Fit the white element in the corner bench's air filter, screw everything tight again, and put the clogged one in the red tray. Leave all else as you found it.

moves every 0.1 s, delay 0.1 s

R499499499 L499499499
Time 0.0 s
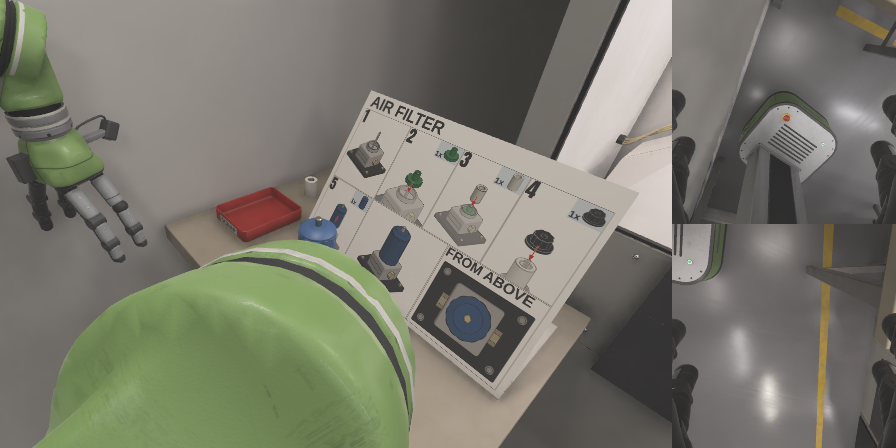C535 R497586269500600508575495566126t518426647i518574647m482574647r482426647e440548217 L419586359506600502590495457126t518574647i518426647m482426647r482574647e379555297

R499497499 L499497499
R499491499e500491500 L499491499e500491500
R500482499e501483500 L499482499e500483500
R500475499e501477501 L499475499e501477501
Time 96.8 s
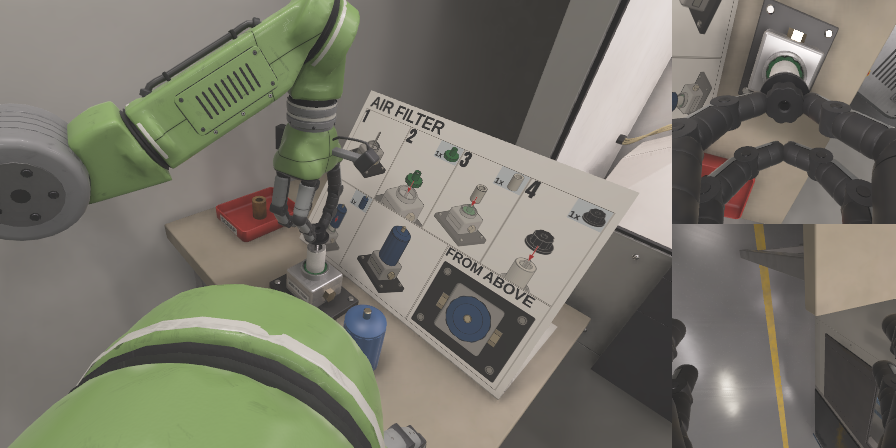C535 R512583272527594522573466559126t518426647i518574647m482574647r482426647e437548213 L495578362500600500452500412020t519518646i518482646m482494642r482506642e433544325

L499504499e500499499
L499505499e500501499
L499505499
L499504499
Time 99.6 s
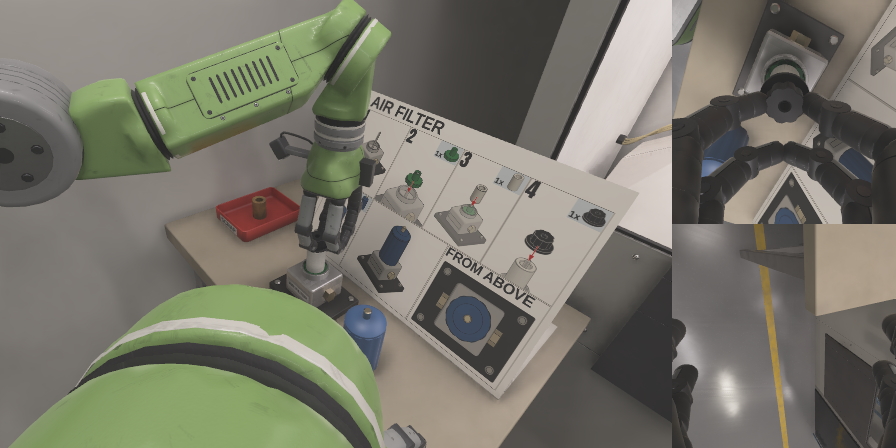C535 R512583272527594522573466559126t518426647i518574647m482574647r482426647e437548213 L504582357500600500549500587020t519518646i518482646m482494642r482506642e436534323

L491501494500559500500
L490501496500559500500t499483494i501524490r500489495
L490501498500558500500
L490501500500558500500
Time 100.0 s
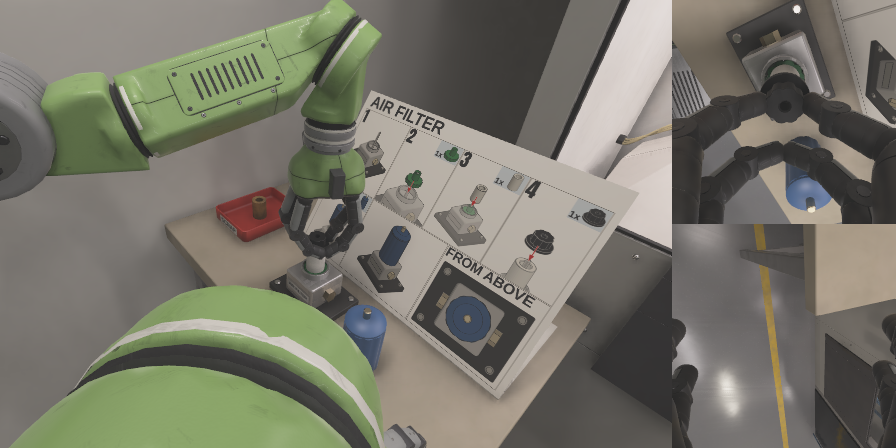C535 R512583272527594522573466559126t518426647i518574647m482574647r482426647e437548213 L501582355500600500598500520020t519518646i518482646m482494642r482506642e433531321

L490501502500559500500
L490501503500559500500
L491501505499559500500
L493501507499558500500
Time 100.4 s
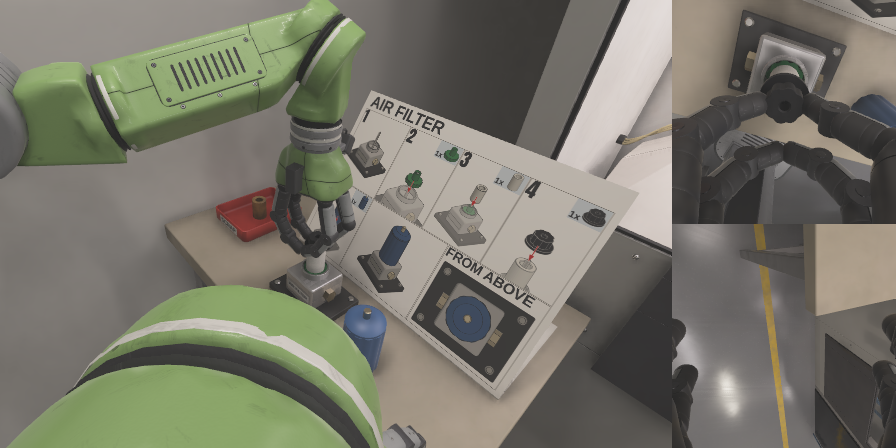C535 R512583272527594522573466559126t518426647i518574647m482574647r482426647e437548213 L497582356500600500579500439020t518518646i518482646m482494642r482506642e429529320

L494501507500557500500
L496501507500549500500
L498501506500537501500
L498501503500521501500
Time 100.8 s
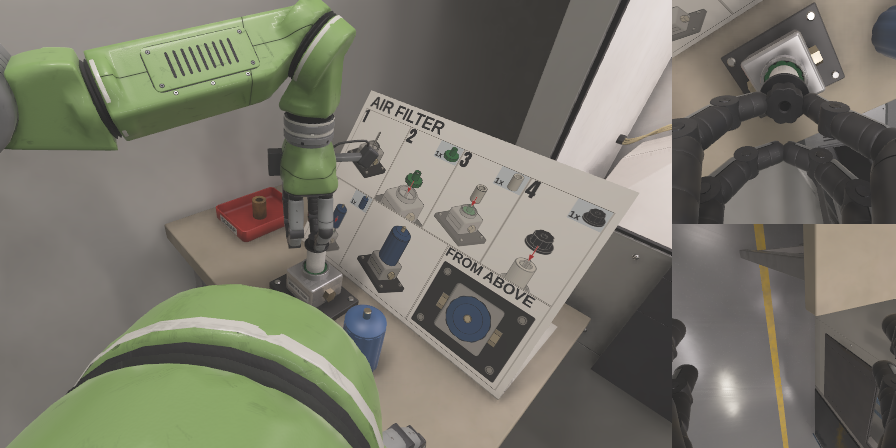C535 R512583272527594522573466559126t518426647i518574647m482574647r482426647e437548213 L495582358501600500516500401020t518518646i518482646m482494642r482506642e428525321

hold
hold
hold
L499499500500500500500
hold
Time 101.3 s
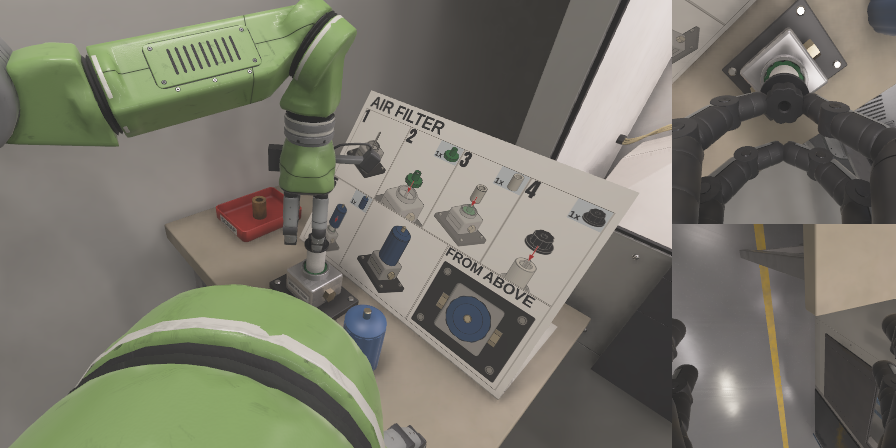C535 R512583272527594522573466559126t518426647i518574647m482574647r482426647e437548213 L495582359500600500503500400020t518518646i518482646m482494642r482506642e428524321

hold
hold
L499500499500498500500t500490496i500515495m500506497r500493497
L499500499500497500500t500498499i500503499m500501499r500499499
L499500499500495500500t500501500i500499500m500499500r500501500
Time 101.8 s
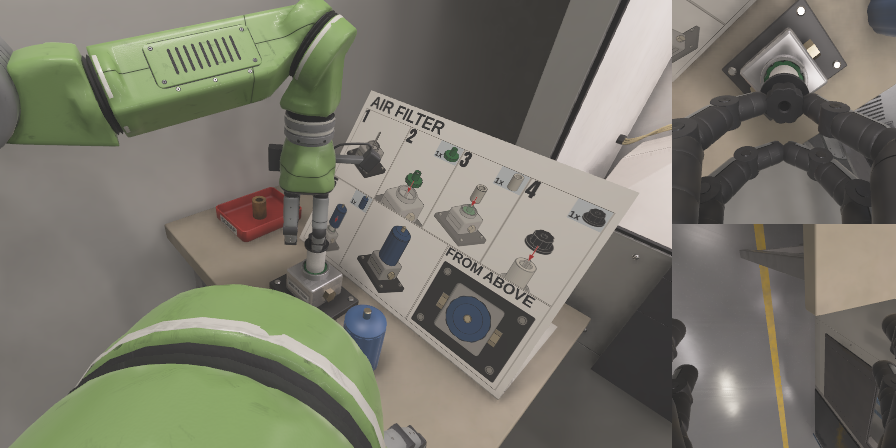C535 R512583272527594522573466559126t518426647i518574647m482574647r482426647e437548213 L495582359500600500505500400020t518518647i518482646m482494642r482506642e428524321

L499500498500492500500t500501500i500499500m500499500r500502500
L500499497500484500500t500502500i500498500m500498500r500502500
L501499495500474500500t500502500i500498500m500498500r500502500
L502499493500460500500t500504500i500496500m500496500r500503500
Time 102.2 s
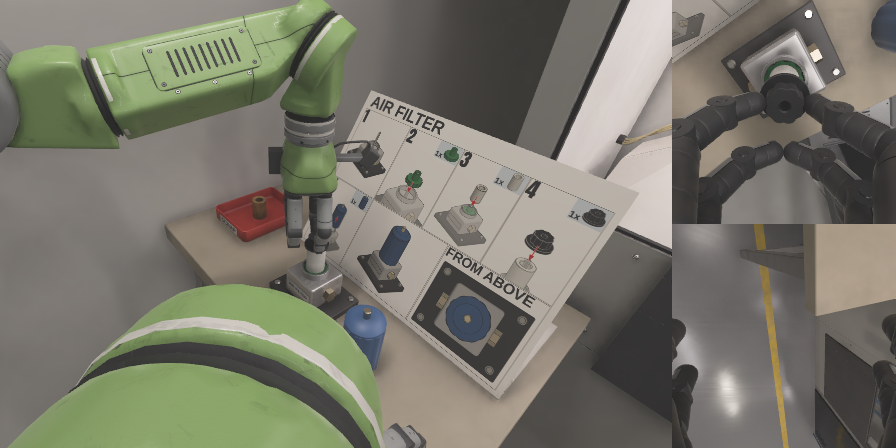C535 R512583272527594522573466559126t518426647i518574647m482574647r482426647e437548213 L495582358500600500522500403026t518521647i518479646m482492642r482508642e428525321

L503499492500450500500t500502500i500497500m500493502r500507502
L504499493500445500500i500499500m500490503r500510503
L506499494500444500500m500490503r500510503
L507500496500443500500m500492502r500508502
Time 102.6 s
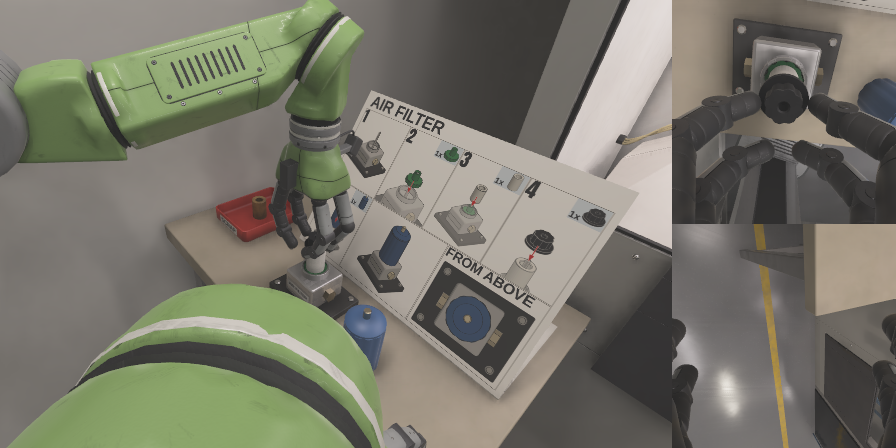C535 R512583272527594522573466559126t518426647i518574647m482574647r482426647e437548213 L497582356500600500581500442031t518523647i518477646m482484644r482516644e429528320

L508500497500443500500
L508499499500443500500m500497501r500503501
L507499501500444500500r500502501
L507499502500444500500
